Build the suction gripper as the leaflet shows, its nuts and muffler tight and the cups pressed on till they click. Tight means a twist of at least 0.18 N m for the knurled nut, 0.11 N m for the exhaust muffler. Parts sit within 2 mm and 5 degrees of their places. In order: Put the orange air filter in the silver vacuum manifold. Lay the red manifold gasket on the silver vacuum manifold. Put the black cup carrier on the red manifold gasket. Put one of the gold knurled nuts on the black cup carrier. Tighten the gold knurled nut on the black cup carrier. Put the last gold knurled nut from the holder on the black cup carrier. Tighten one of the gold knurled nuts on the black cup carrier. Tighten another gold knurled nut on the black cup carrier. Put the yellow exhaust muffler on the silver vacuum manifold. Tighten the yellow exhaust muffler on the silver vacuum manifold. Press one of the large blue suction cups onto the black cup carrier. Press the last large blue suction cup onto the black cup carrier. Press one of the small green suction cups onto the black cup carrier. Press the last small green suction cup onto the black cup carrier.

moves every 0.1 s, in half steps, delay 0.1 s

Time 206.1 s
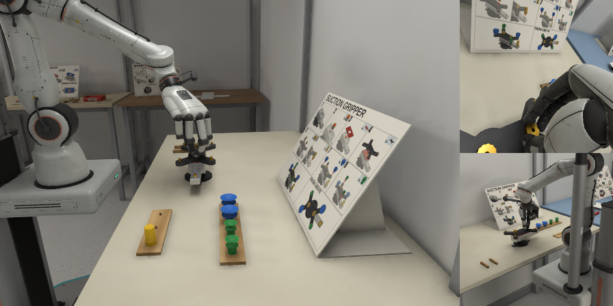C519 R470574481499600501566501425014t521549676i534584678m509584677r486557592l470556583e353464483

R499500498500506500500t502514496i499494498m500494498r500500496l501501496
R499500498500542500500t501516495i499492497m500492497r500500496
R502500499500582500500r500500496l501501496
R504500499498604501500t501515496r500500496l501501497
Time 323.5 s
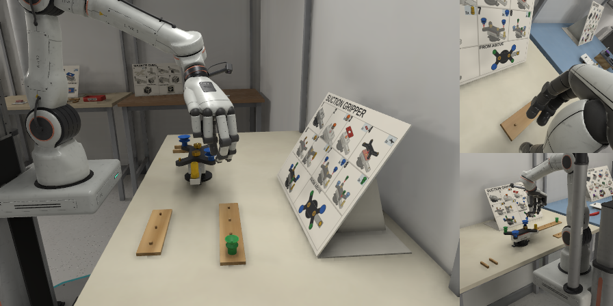C519 R490566444499600498550498413039t521536676i534597678m509597678r486557594l469556584e373464484

R509518418499460496500
R507512432497466495500
R505510443497472495500
R504508453499478496500
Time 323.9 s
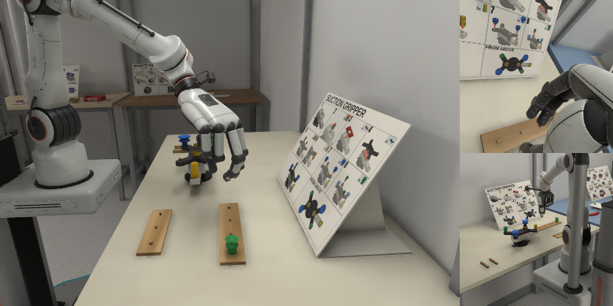C519 R492570427501600498576498434039t521536676i534597678m509597678r486557594l470555584e374465481

R505508458501480497500
R503508462499482498500
R504508463499484498500
R502506464501484497500
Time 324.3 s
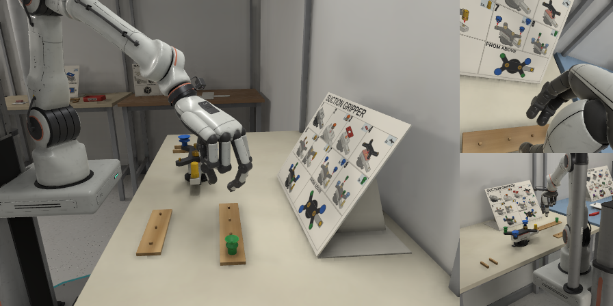C519 R493572418502600498585498448039t521536676i534596678m509597678r486557594l470555584e378465477

R502506464501482497500
R504506463499480498500
R505510462499480498500
R505510458500478500500
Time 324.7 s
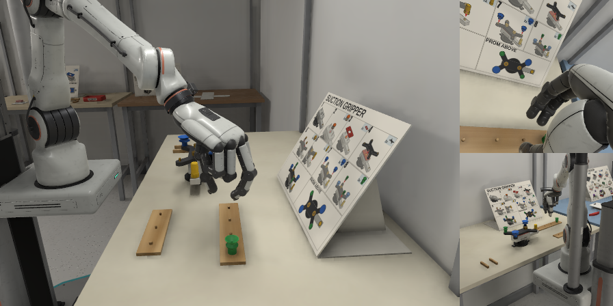C519 R494574410502600498592497461039t521536676i534596678m509597678r486557594l470555584e382467472

R505510451502474499500
R506512442501470497500
R507516432499464498500
R509516428499462498500
